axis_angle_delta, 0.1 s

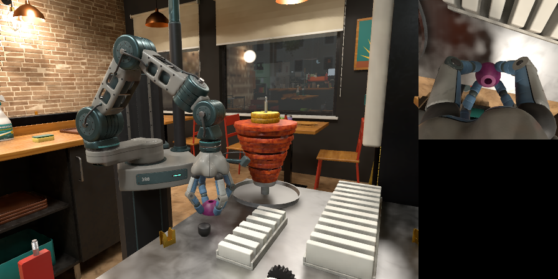R 421 139 52, 1 -1 -100, 15 -99 1, 46, tips 0 -32 156, 31 0 157, 0 33 157, -34 0 157. Base. Camera 1122 -96 382, -93 31 -19, 32 95 -3

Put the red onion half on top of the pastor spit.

position: -0.5 1.3 5.8; rotation: -0.77 -0.62 -0.11 4.6; gripper: 3.1; thumb: 0.0 2.9 -1.5; index: -4.4 0.0 -2.9; middle: 0.0 -4.4 -2.9; ring: 4.4 0.0 -2.8
base: 0.0 0.0 0.0
